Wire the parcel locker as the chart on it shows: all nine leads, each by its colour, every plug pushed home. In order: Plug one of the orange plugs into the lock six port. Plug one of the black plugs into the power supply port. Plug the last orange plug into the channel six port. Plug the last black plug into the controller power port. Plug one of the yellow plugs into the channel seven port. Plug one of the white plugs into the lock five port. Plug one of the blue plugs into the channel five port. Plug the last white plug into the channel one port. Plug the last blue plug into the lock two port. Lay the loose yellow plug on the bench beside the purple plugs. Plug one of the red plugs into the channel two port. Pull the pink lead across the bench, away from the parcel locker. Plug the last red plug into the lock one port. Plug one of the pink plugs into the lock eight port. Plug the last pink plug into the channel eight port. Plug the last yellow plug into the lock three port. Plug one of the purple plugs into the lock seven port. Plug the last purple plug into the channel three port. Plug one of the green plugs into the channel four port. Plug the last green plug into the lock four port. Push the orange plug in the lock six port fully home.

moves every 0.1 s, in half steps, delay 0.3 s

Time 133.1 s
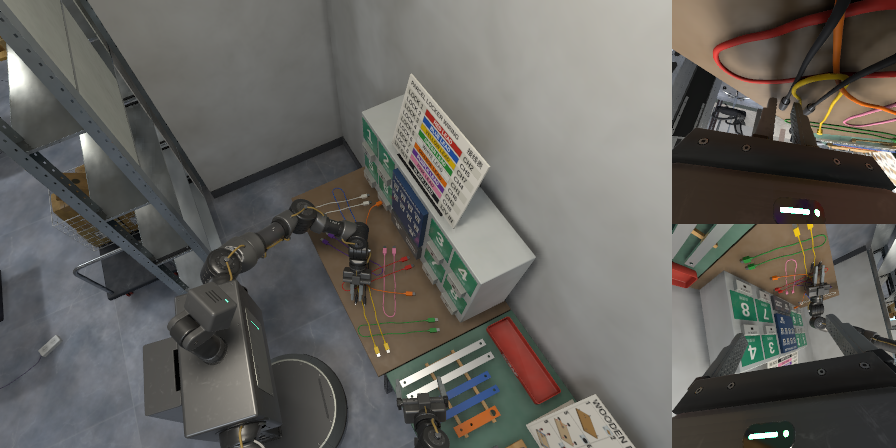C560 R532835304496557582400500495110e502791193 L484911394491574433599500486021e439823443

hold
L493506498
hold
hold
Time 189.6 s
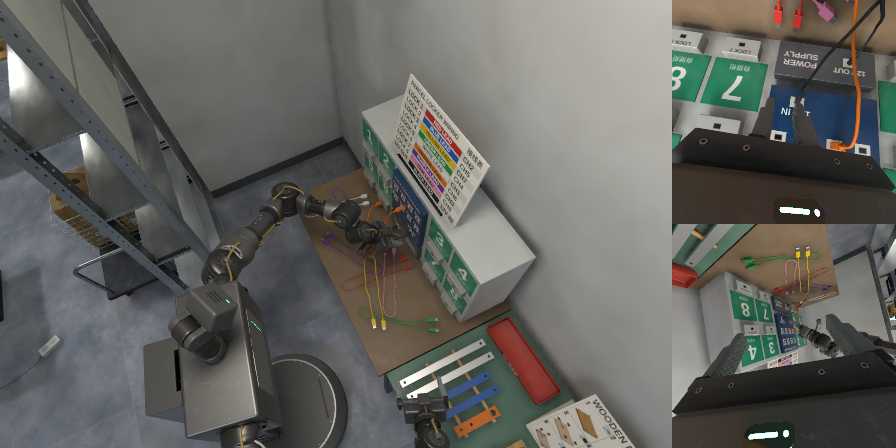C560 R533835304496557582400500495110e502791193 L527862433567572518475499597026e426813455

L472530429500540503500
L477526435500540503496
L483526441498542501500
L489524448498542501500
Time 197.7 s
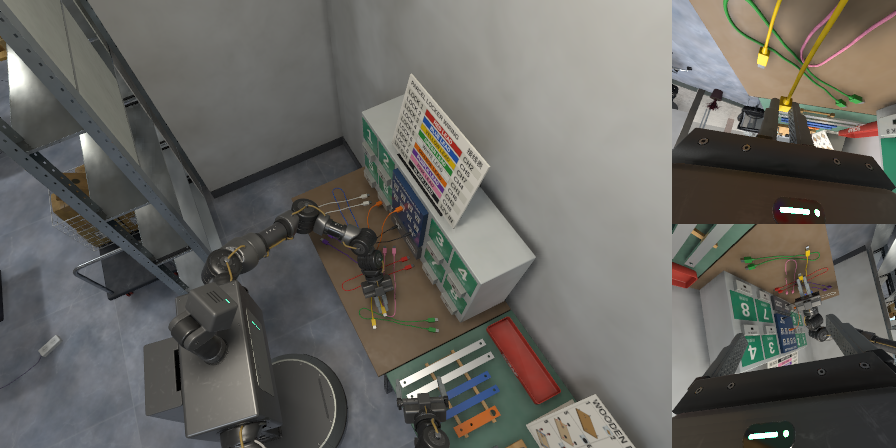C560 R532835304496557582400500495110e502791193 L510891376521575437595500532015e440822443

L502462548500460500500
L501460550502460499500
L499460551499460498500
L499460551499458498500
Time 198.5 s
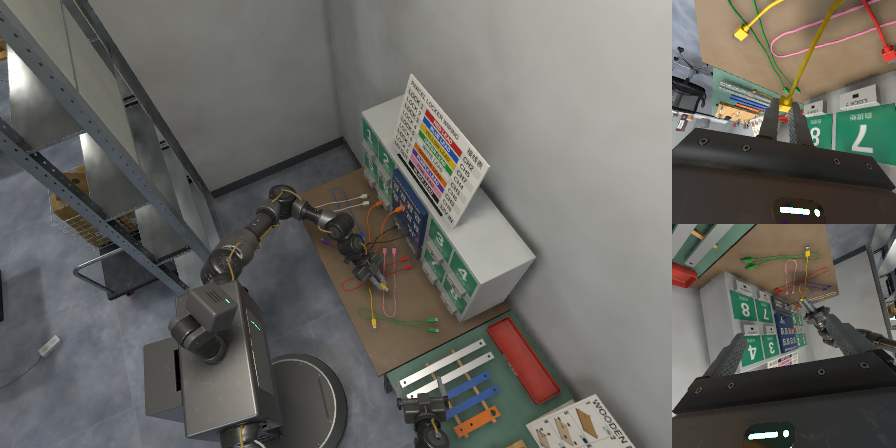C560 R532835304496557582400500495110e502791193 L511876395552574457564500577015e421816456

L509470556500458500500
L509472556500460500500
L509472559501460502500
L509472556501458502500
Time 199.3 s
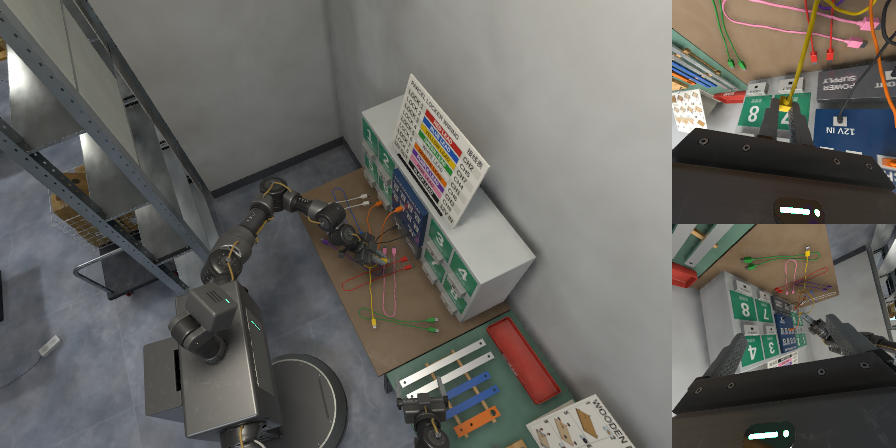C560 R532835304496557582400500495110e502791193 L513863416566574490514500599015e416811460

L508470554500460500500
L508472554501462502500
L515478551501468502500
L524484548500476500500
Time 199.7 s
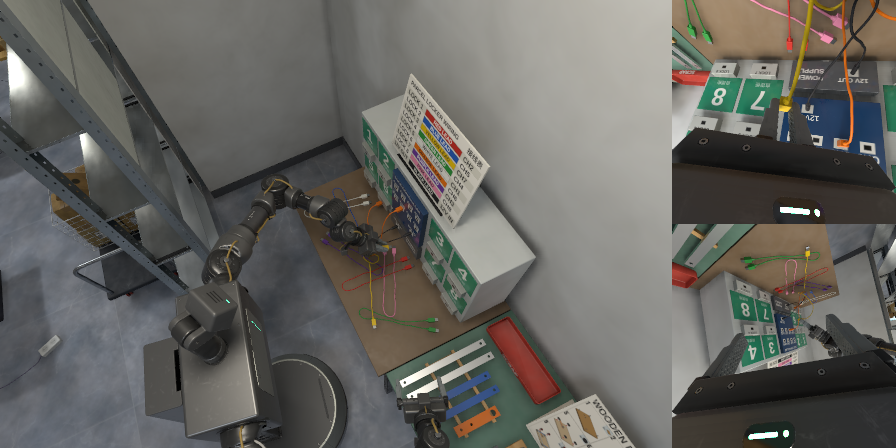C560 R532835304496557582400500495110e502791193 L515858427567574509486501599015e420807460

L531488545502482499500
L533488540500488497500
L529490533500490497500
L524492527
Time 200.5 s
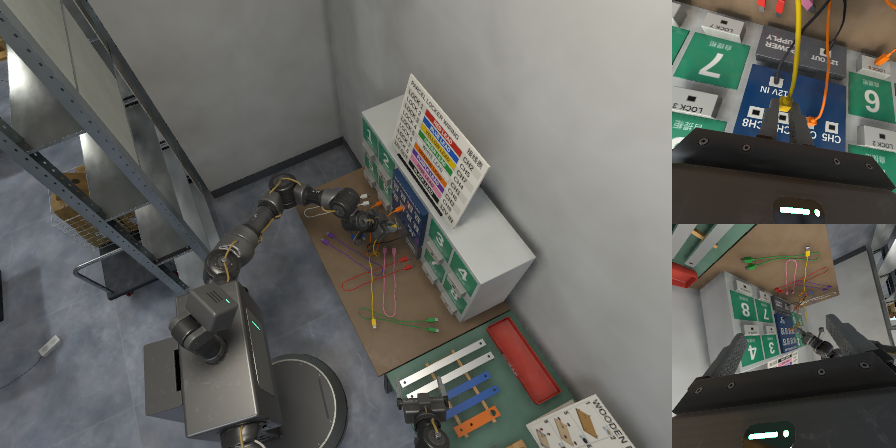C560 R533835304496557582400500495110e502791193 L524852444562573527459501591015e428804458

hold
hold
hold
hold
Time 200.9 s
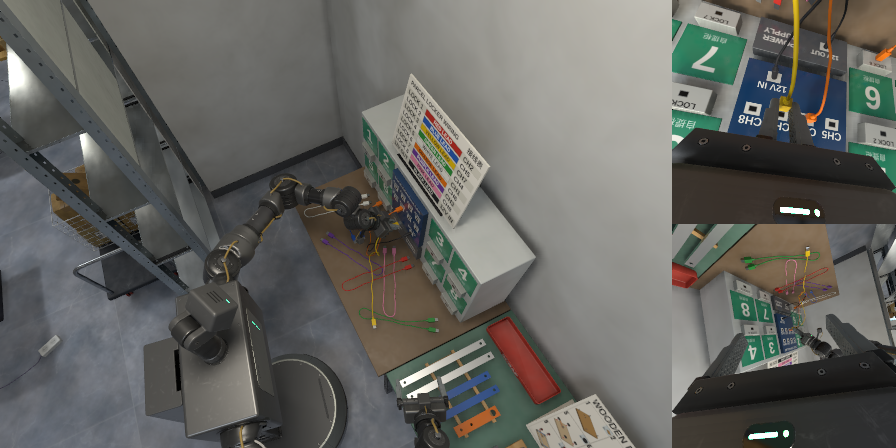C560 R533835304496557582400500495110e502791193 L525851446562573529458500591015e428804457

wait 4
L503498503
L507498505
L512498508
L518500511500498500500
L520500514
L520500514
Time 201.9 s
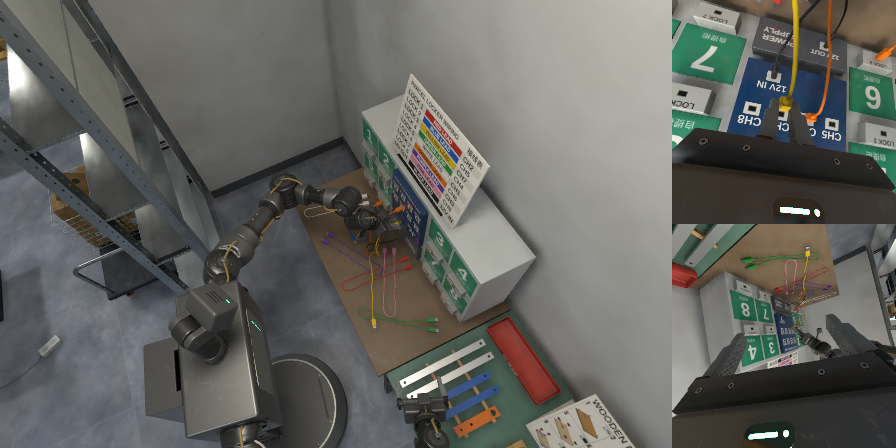C560 R532835304496557582400500495110e502791193 L525851446562573529458500591015e428804457

L519500513
L516500510
L512498505
L507498502
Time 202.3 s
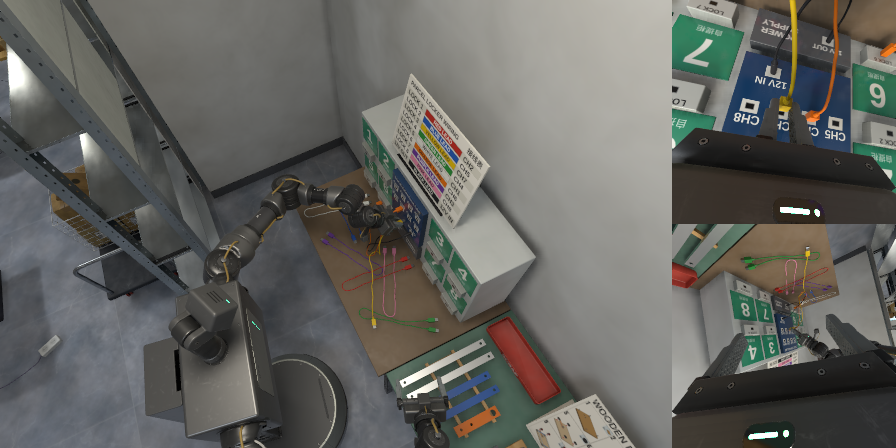C560 R533835304496557582400500495110e502791193 L529851448562573529457500590015e431804456

hold
hold
hold
hold
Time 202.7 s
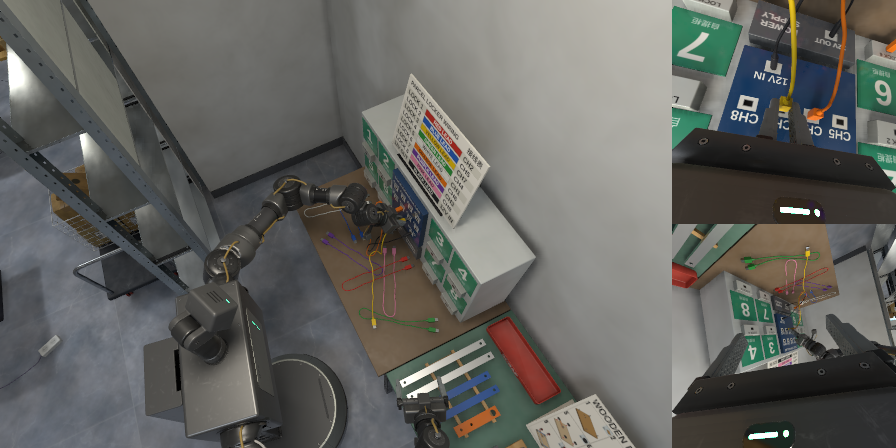C560 R533835304496557582400500495110e502791193 L532851450562573529457500590015e432804456

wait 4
L501500502502500499500
L501502502
L504502502
L504500502
L507498502
L507498502
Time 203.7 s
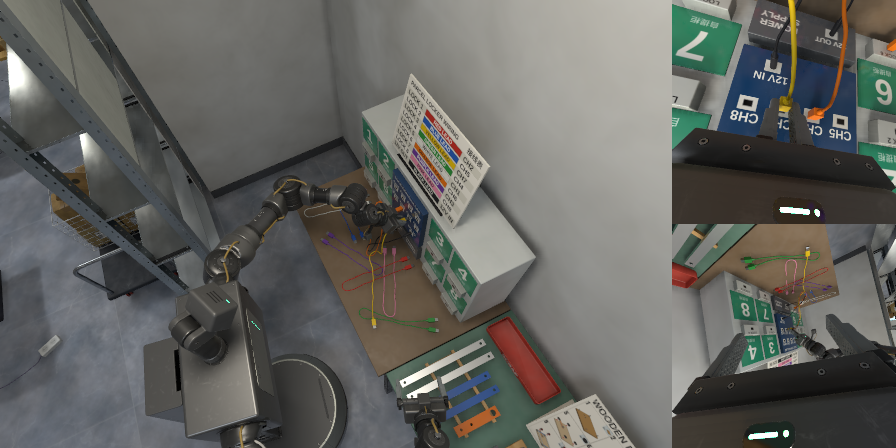C560 R532835304496557582400500495110e502791193 L532851450562572530457500590015e432804456

L508500503
L508500503
L508500503
L510500505
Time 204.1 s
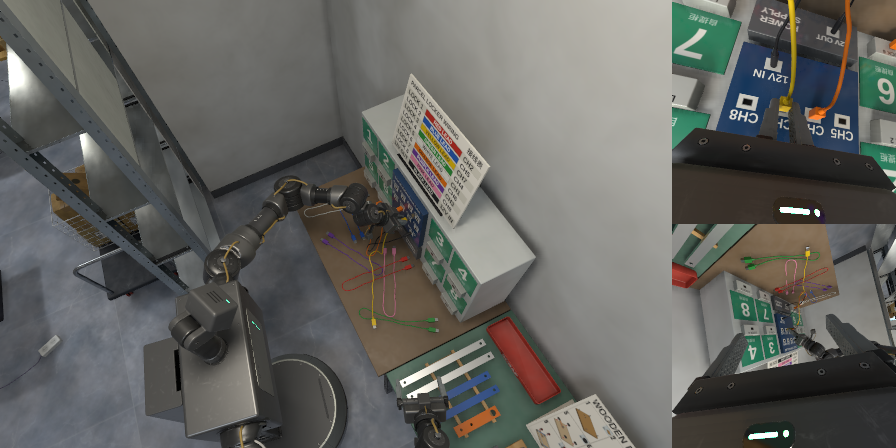C560 R533835304496557582400500495110e502791193 L533851450562572530457500590015e433804455

L510500505
L510502505
L511502506
L514502507
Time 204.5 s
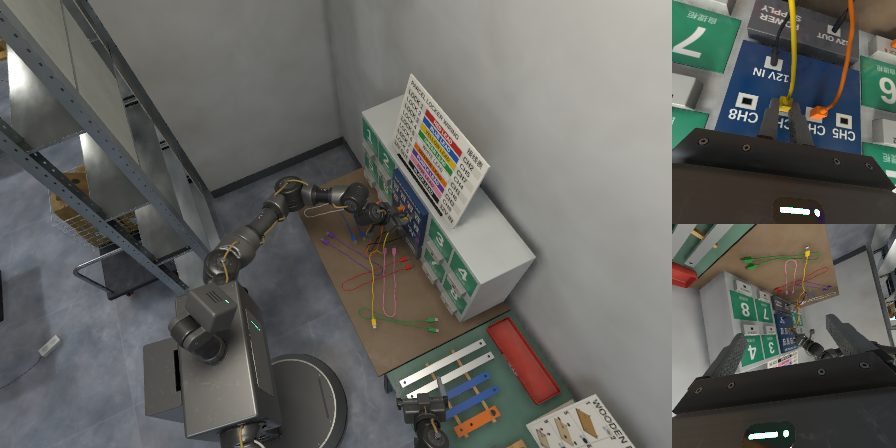C560 R532835304496557582400500495110e502791193 L534851451562573530457500590015e433804455

L515502508
L518502508
L515502508
L515502508
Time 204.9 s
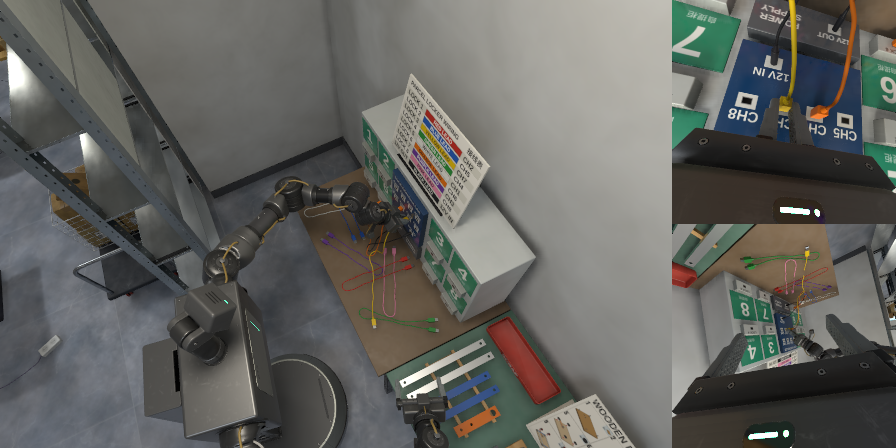C560 R532834303496557582400500495110e502791193 L535851451562573529457500590015e434804454

hold
hold
hold
hold
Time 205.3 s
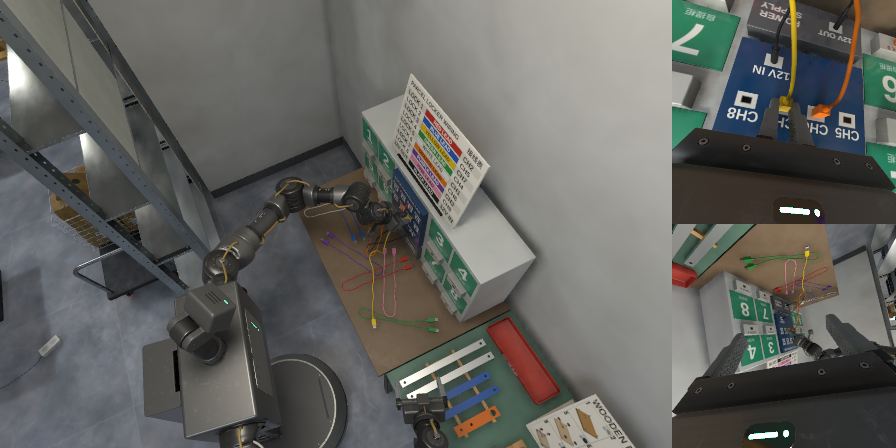C560 R532834303496557582400500495110e502791193 L536851452562573529457500590015e435804454

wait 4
L511502506
L507502505
L504502502
L501500502
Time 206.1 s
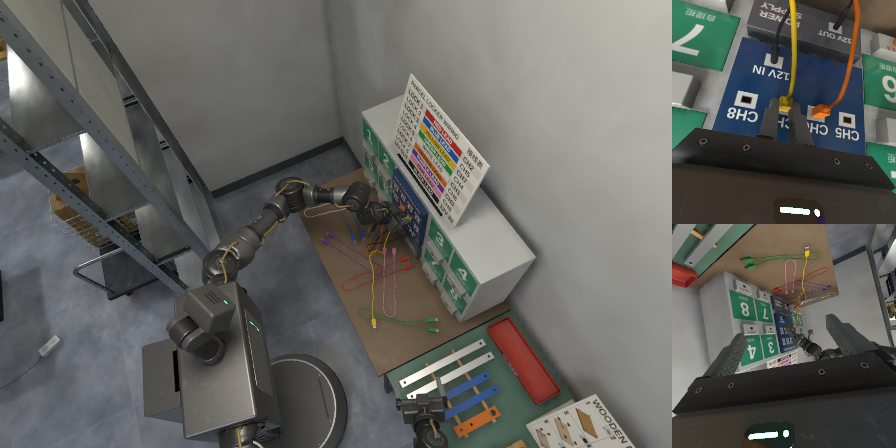C560 R532834303496557582400500495110e502791193 L536851451561573529457500590015e435804454

L499500498
L495500497e494494505
hold
hold
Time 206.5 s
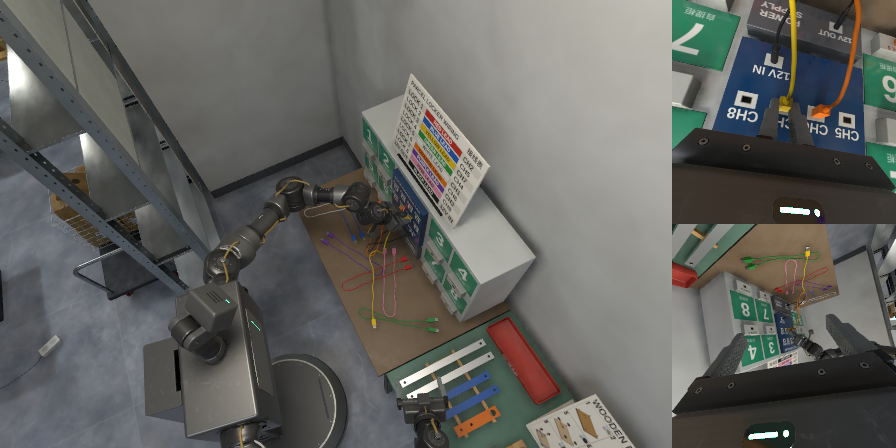C560 R532835304496557582400500495110e502791193 L536851451562573530457500590015e434804454

hold
hold
hold
hold
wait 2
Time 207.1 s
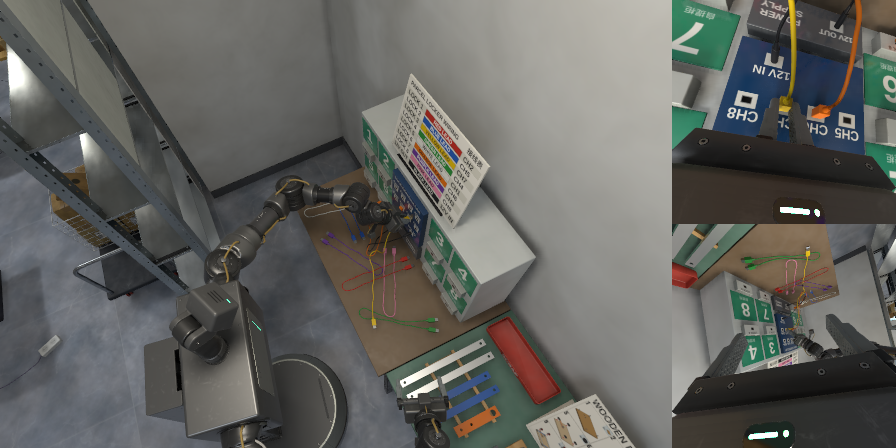C560 R533835304496557582400500495110e502791193 L536851451563572530457500590015e434803455

L495500497500500500514
L493500498500500500513
hold
hold
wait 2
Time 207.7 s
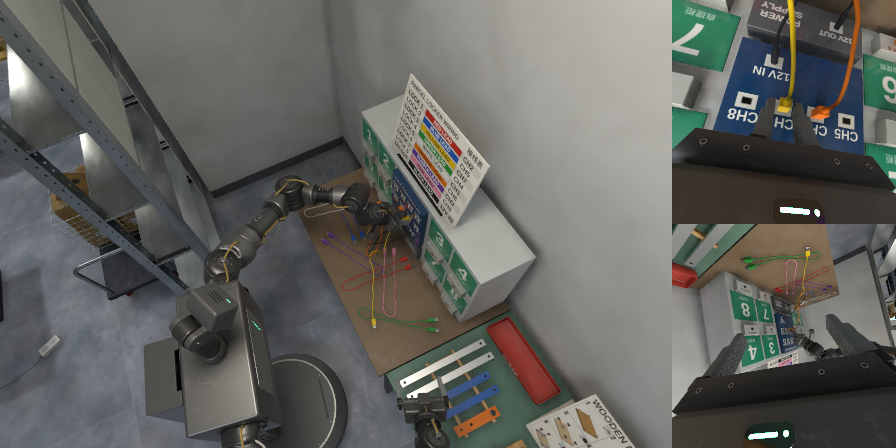C560 R533835304496557582400500495110e502791193 L535851451563572530457500590025e433803455

hold
hold
L495492497
L490486495
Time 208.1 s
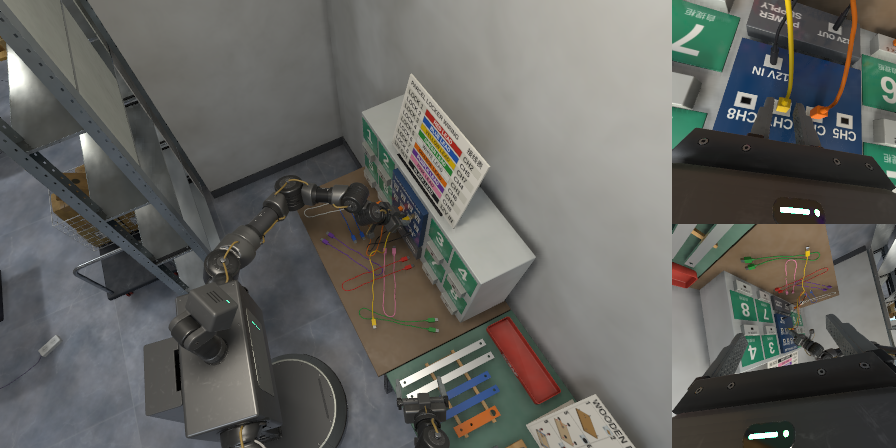C560 R533835304496557582400500495110e502791193 L535851451563572530457500590028e433803455

L483476493
L476472491
L465466493
L455468500500504500500
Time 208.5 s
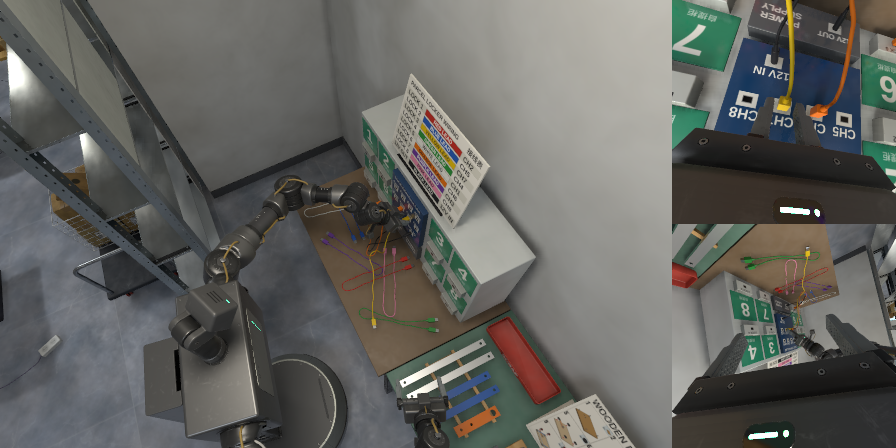C560 R532835304496557582400500495110e502791193 L534851451563572530457500590028e433803455

L441480514500506500500
L432500528500510500500
L424516540500510500500
L422524544500512500500
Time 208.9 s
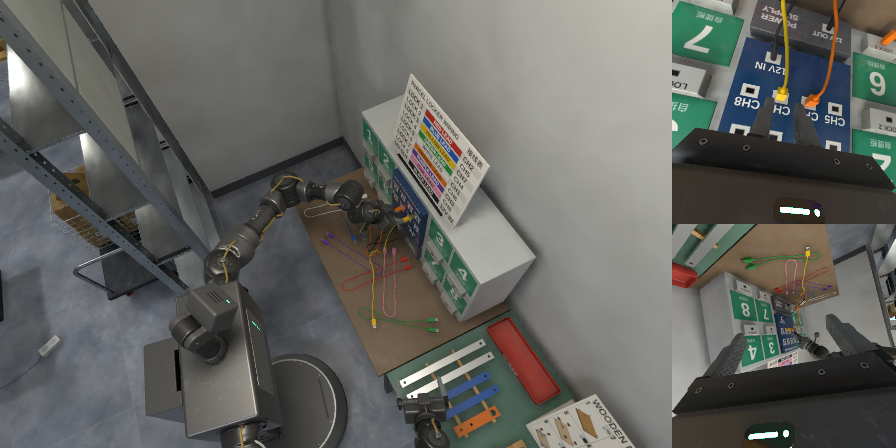C560 R533835304496557582400500495110e502791193 L528844450563572530458500591028e429800458

L422528547502512499500
L422528547500512497500
L422532550499512498500
L426538552500510500500
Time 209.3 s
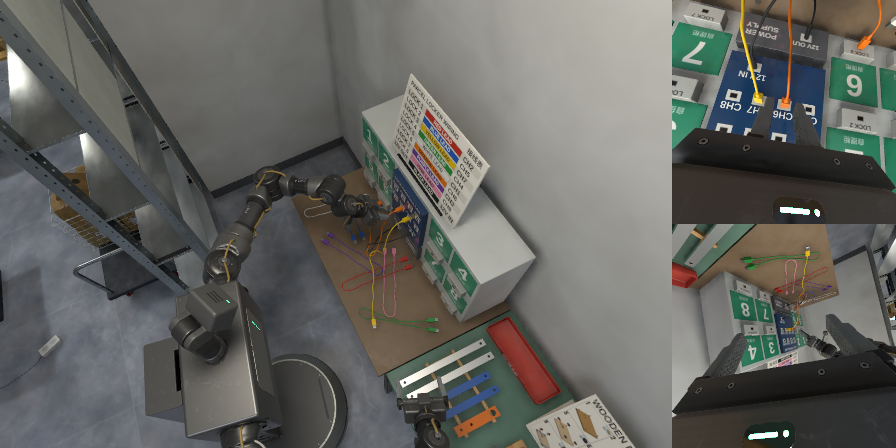C560 R532835304496557582400500495110e502791193 L514846456565572526463500593028e412799464

L433544554500508503500
L437548552500508503500
L440548553498506501500
L438548554498506501500
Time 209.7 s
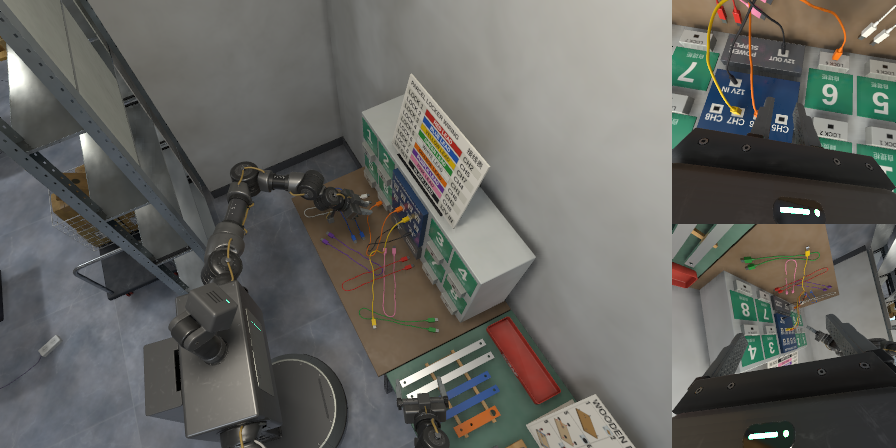C560 R532835304496557582400500495110e502791193 L501851464567571521470500595028e392796467

L441546554500506503500
L443546553500506503500
L449544548500506503500
L453542544
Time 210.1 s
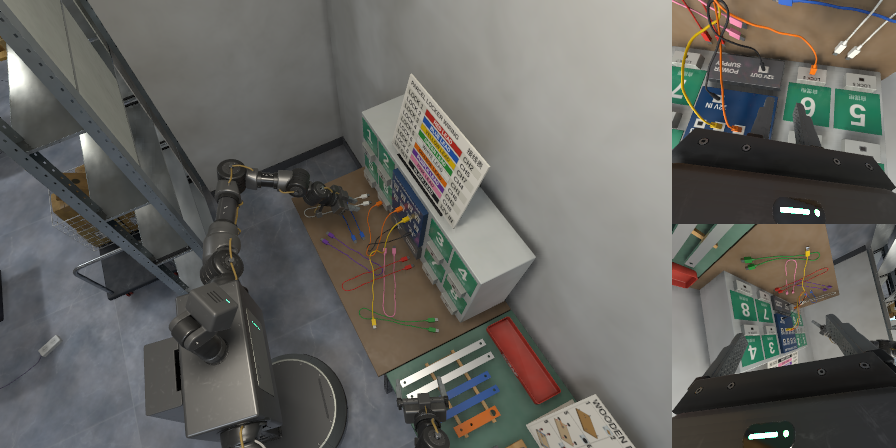C560 R533835304496557582400500495110e502791193 L487861476567572517475500597028e381792467

L461536537498504501500
L465530530
L473522524498502501500
L477518520501502502500
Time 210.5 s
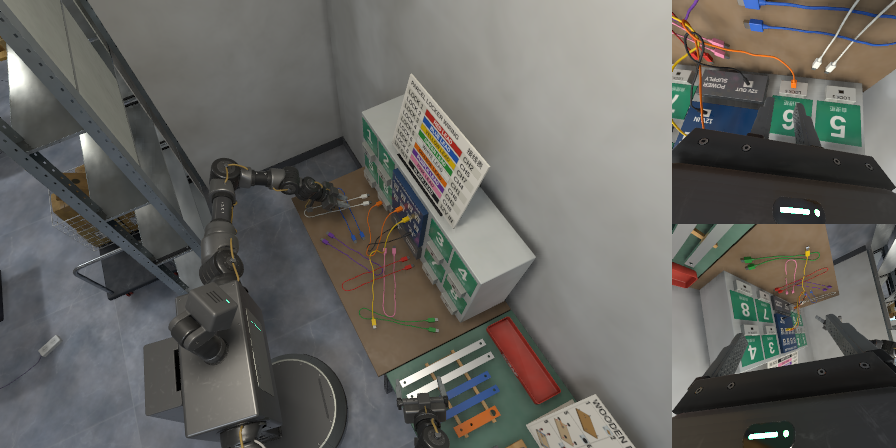C560 R532835304496557582400500495110e502791193 L477870486566574515479500598028e376790467

L485512513
L490508506
hold
L498500501
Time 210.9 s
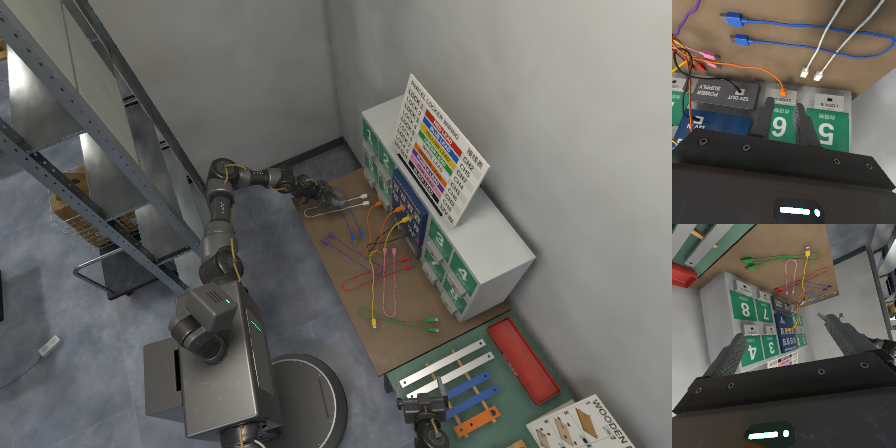C560 R532835304496557582400500495110e502791193 L471875491566574513480500598028e375789467

L498500501
hold
hold
B505500500
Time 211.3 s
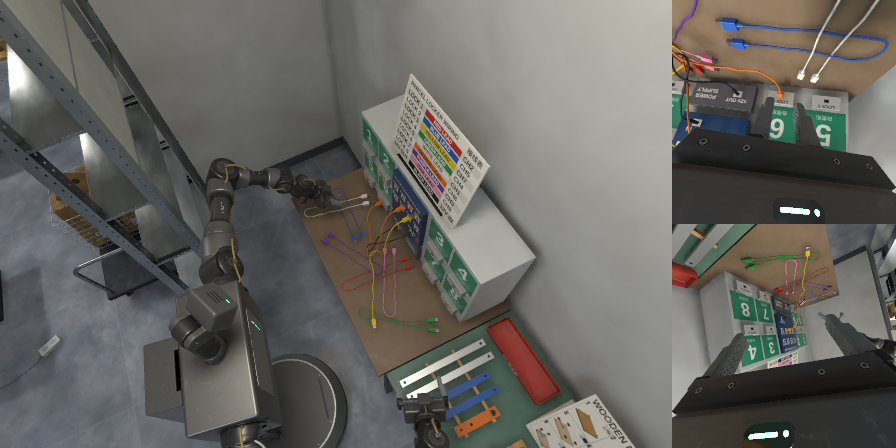C560 R532835304496557582400500495110e502791193 L470876492566574513481500598028e374789467

B517500500
L503502500498500501500 B532500500
B540500499
L513506502 B538500499
B525500499
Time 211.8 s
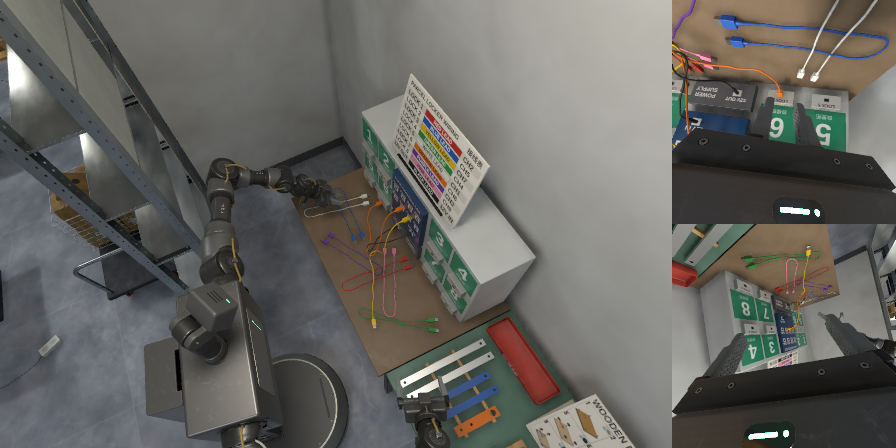C560 R533834304496557582400500495110e505791194 L471876492566574513481500598028e377789467

hold
hold
hold
hold
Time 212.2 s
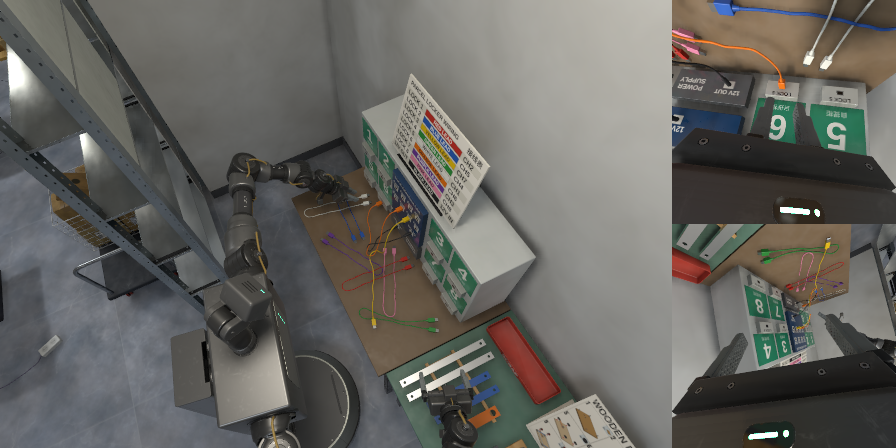C560 R552836309495557582400499495110e518792198 L489877497565575513481500598028e391789471

hold
hold
hold
hold
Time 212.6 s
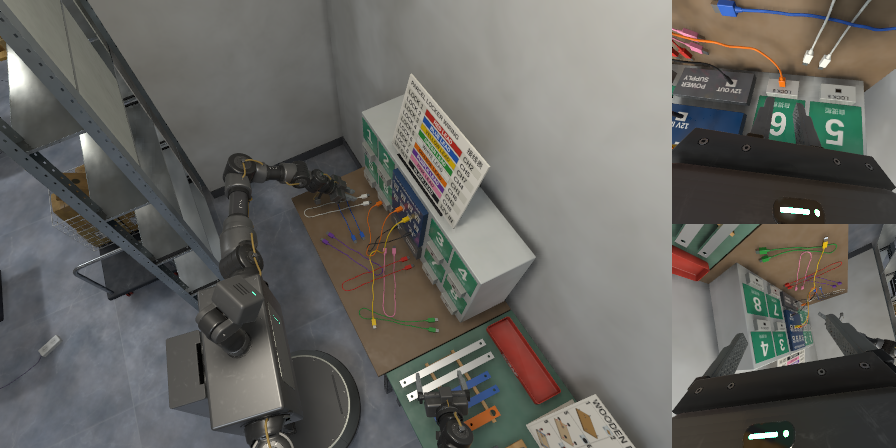C560 R547834307496557582400501495110e518791198 L485875496566574513481500598028e391789471

hold
hold
hold
hold
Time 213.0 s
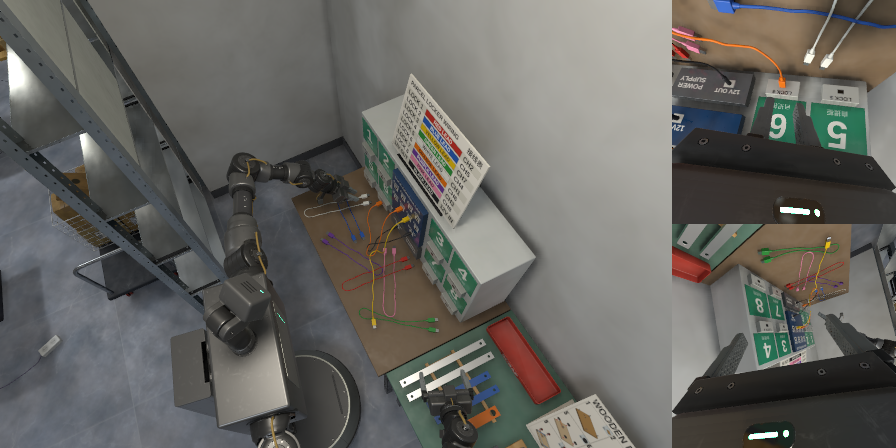C560 R550835308496557582400500495110e519791198 L487876497565575513481500598028e391789471

hold
hold
hold
hold
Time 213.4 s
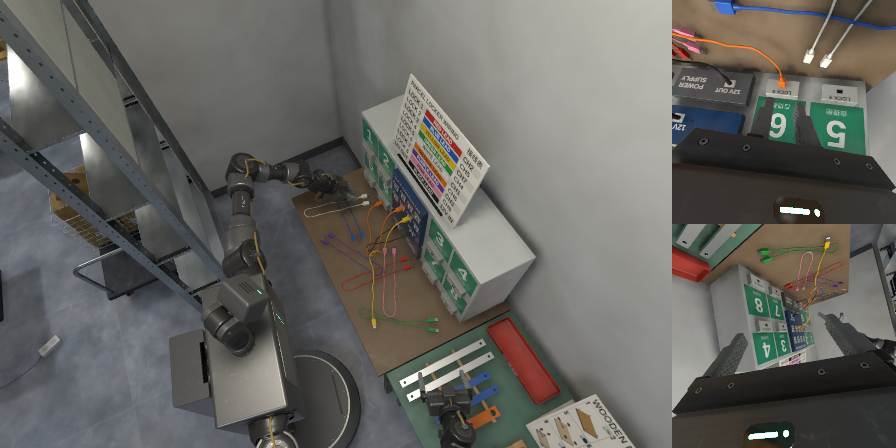C560 R550835308496557582400500495110e518791198 L487876497565575513481500598028e391789471

L504506505
L505514512
L506524519
L505534524
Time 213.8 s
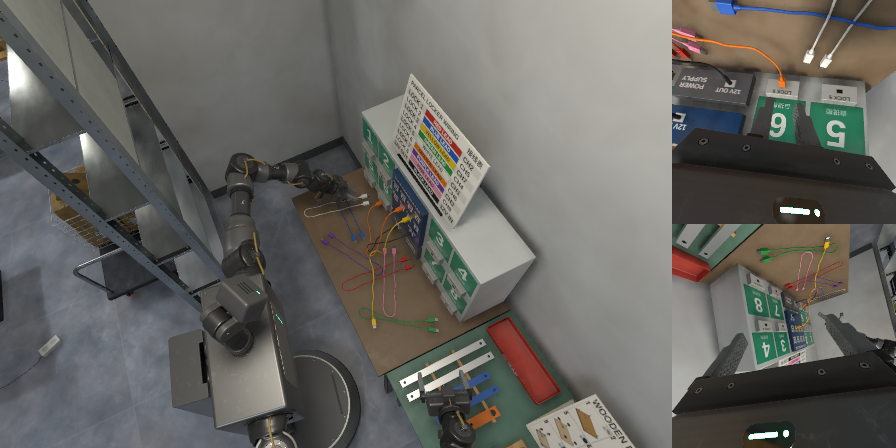C560 R549835308496557582400500495110e518791198 L487876497566574513481500598028e391789471

L508544533
L510552539500500500504
L514558546
L514562549
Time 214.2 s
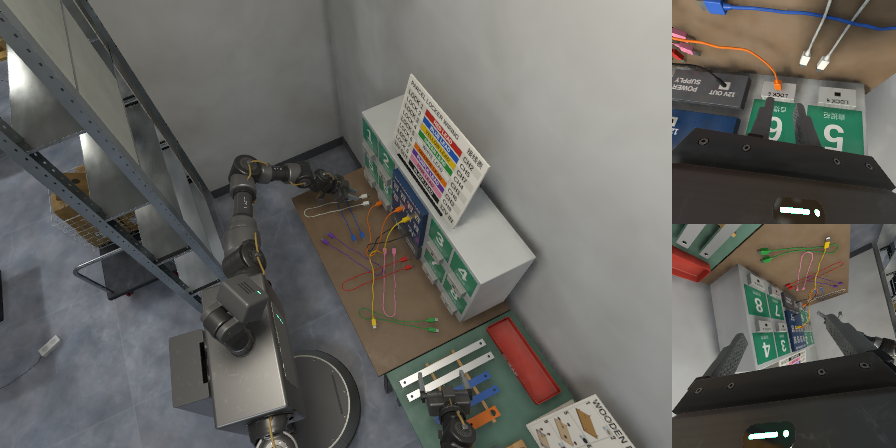C560 R549835308496557582400500495110e518791198 L488880500566574513481500598028e394793471

L514560546503498500497
L511556543
L510548536
L508538530500500500500
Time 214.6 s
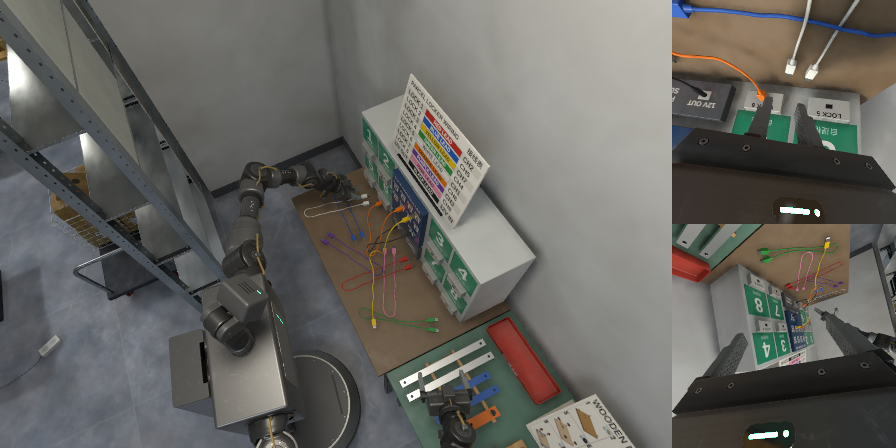C560 R549835308496557582400500495110e518791198 L490889507566574512481501598032e401803470

L507530523
L506524519
L503516513
L501508510
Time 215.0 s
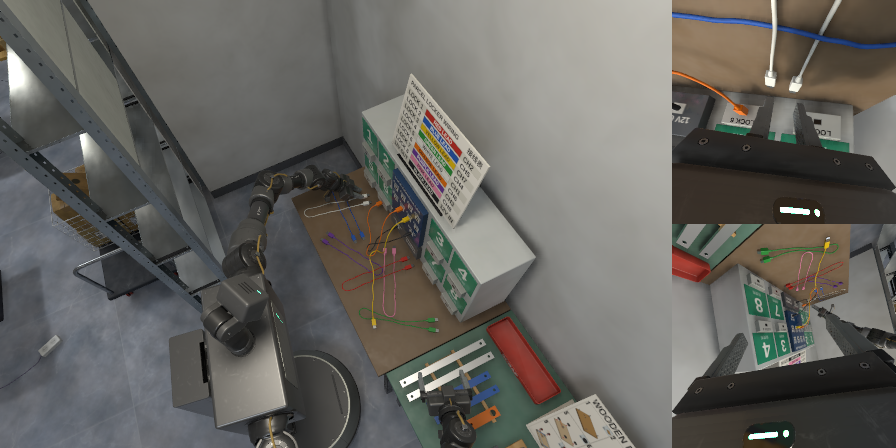C560 R549835308496557582400500495110e518791198 L492900515566574513481500598029e410813468

hold
hold
L500500500
hold
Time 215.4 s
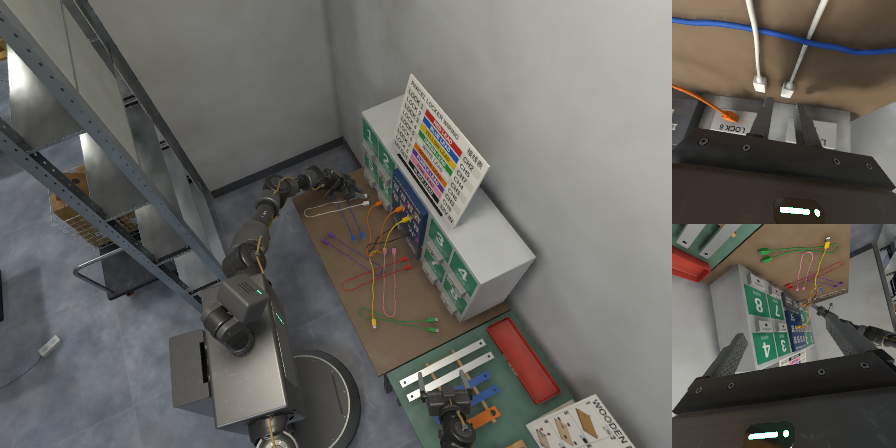C560 R549835308496557582400500495110e518791198 L493904518566574513481500598029e416817466

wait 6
L500504500
L500510500
L503518500500498500500
L507524502
L508524501
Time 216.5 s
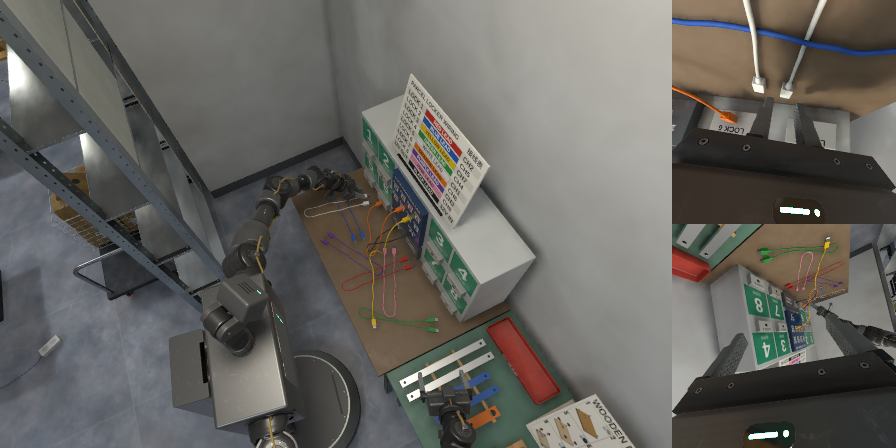C560 R549835308496557582400500495110e518791198 L493905519566574513481500598029e416817465

L505518503
L501512502
L501508502
hold
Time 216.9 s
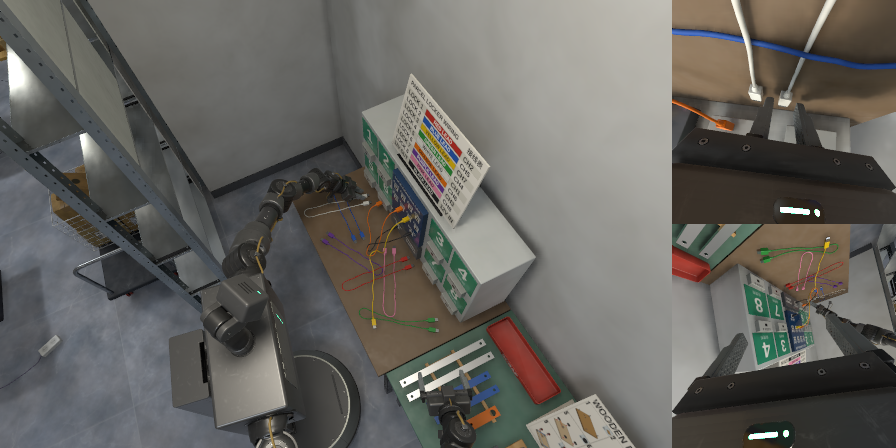C560 R549835308496557582400500495110e518791198 L494909519566574514480500598029e420821463

hold
hold
hold
hold
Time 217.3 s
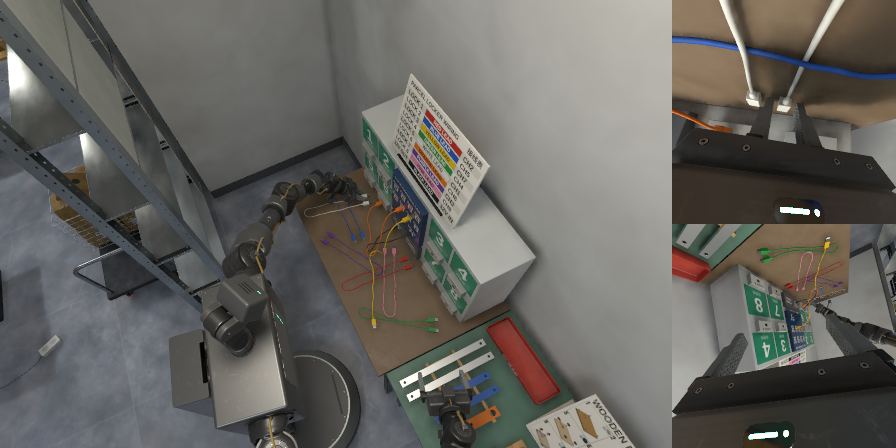C560 R549835308496557582400500495110e518791198 L494911519566574514480500598029e423823462

hold
hold
hold
L500500500500500500471
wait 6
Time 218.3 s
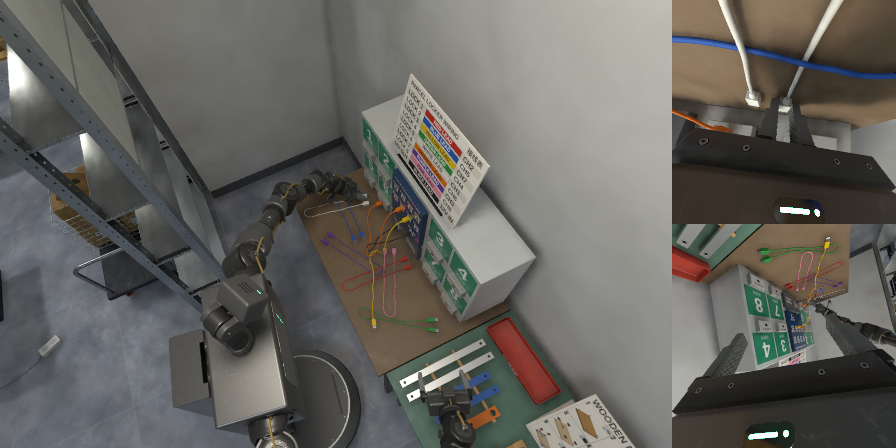C560 R549835308496557582400500495110e518791198 L495911519565574514480500598015e423823462

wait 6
L497492500
L494484500500498500500
L487472503500496500500
L484468506500494500500
L480464517500488500500
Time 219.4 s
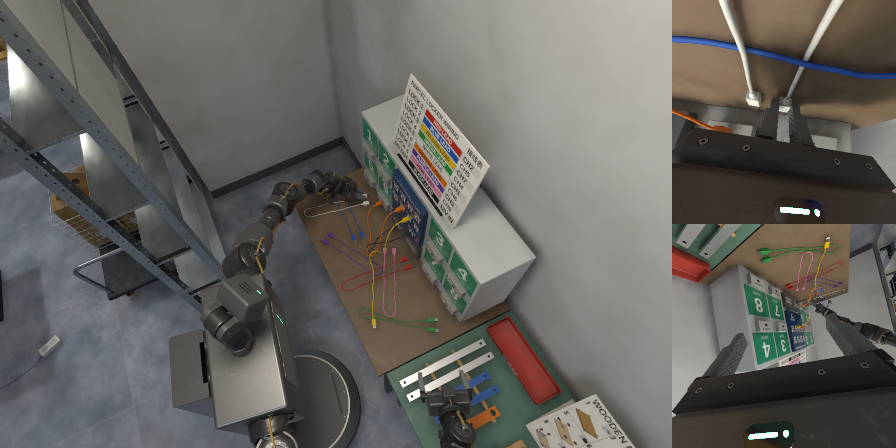C560 R549835308496557582400500495110e518791198 L495911519565574514480500598015e422822462

L479466524500484500500
L478472527500480500500
L480478526502480499500
L486482523502482499500
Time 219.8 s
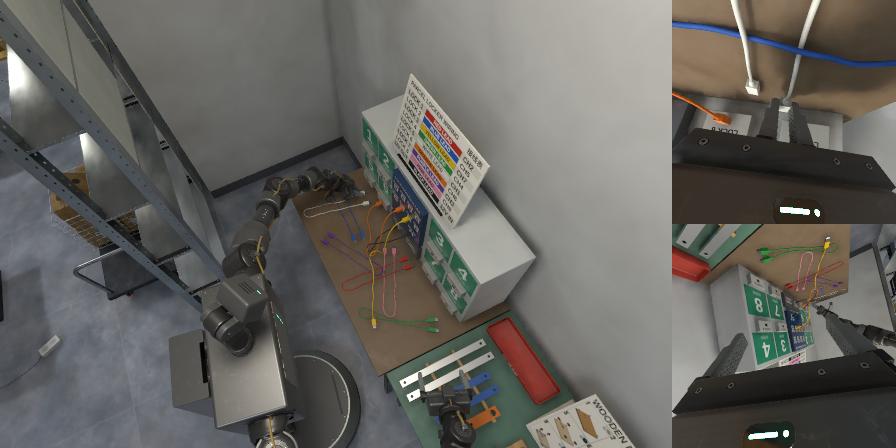C560 R549835308496557582400500495110e518791198 L492905521565574517475499597015e415817465

L487488519500486500500
L492492512500490500500
L495496507500494500500
L497498503
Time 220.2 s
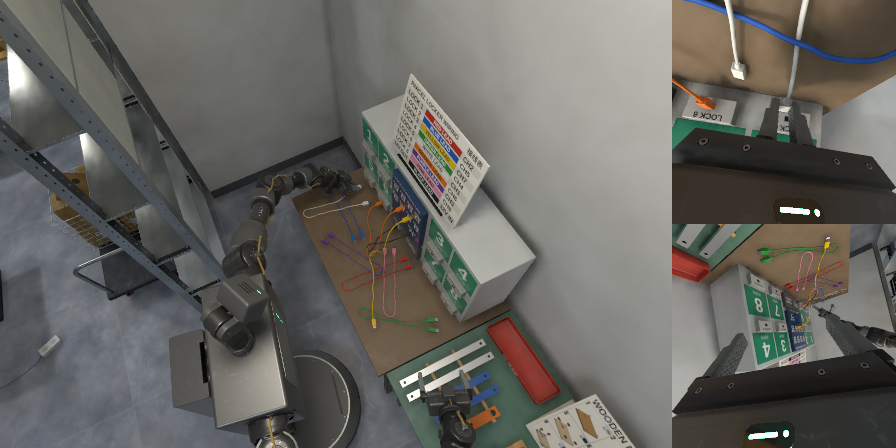C560 R549835308496557582400500495110e518791198 L488900526562574525463499593015e410814467

hold
hold
hold
hold
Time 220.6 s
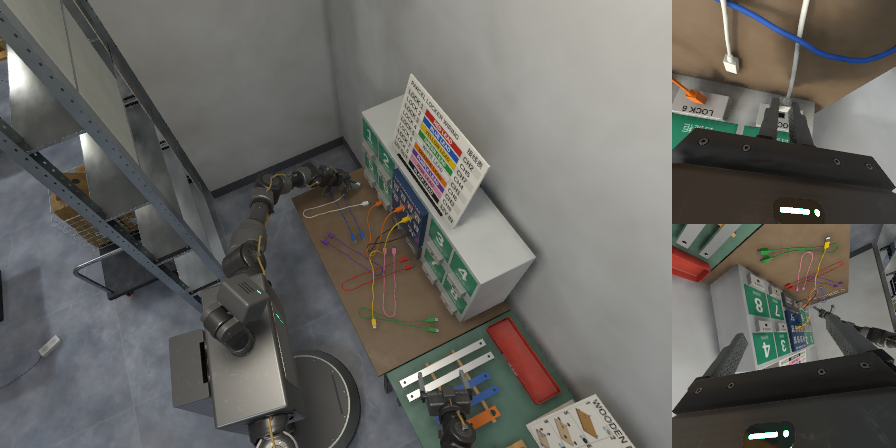C560 R549835308496557582400500495110e518791198 L487899527561574528459499591015e409813467

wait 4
L504498502
L507498505
L512498508
L516500510
L518500511501498502500
L519500510
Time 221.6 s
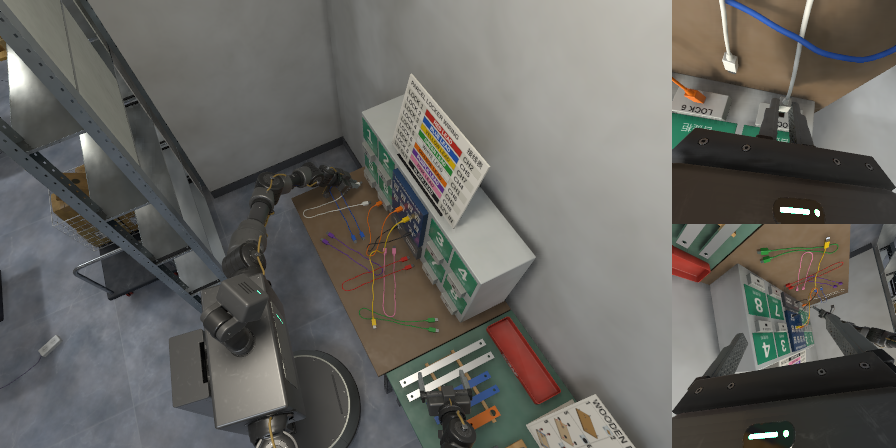C560 R549835308496557582400500495110e518791198 L487899528561574528459499591015e410813467

L516500510
L515500508
L511500504
L507498505
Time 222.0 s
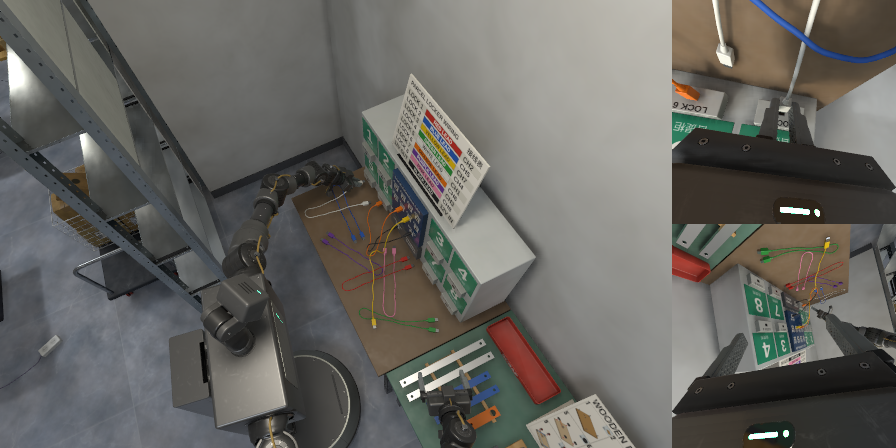C560 R549835308496557582400500495110e518791198 L491899530560574529458499591015e415815466

hold
hold
hold
hold
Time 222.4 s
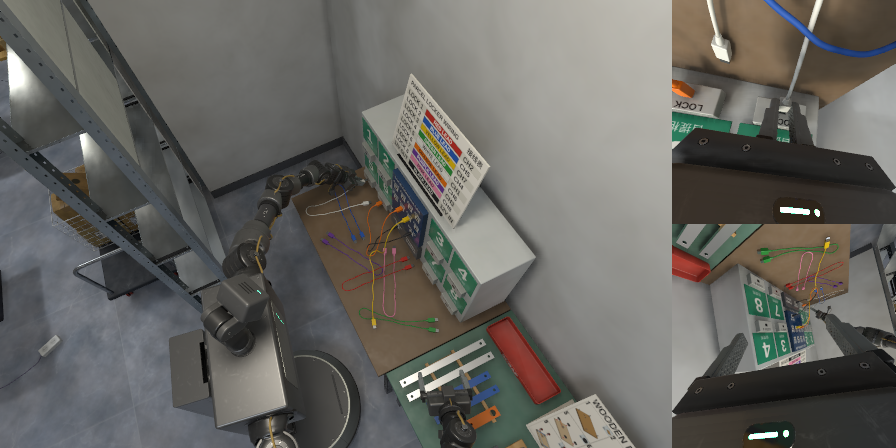C560 R549835308496557582400500495110e518791198 L493899531560574529458499591015e418816466

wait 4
L502500499499500498500
hold
L504500502499502498500
L505498503
L507498505
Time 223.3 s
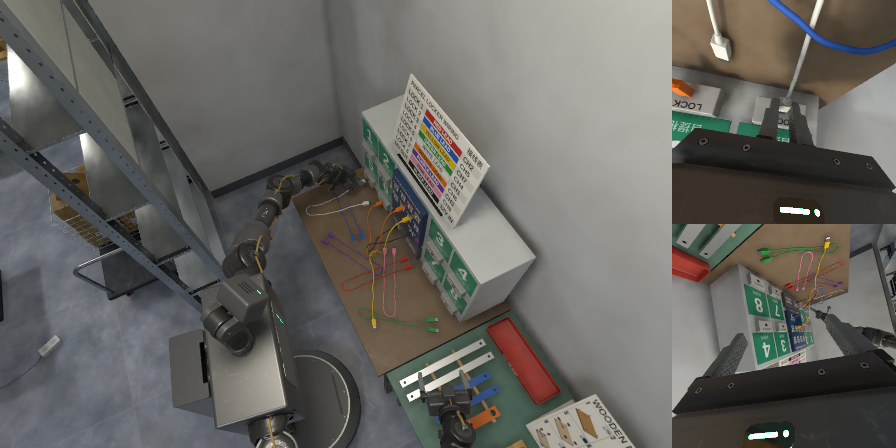C560 R549835308496557582400500495110e518791198 L493899531561574529458499591015e419816466

L505500503
L507500505
L508500503
L511500504
